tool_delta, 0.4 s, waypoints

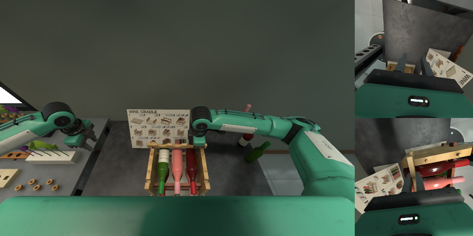R 96 541 285, 4 100 -1, -1 -1 -100, 11. L -398 505 267, 0 100 0, -2 0 100, 38. Base. Head 0 49. Camera 826, 0 76 65, 100 0 0

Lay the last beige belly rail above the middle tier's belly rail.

R500500514500501500489 L500500500 B500500500 E501501
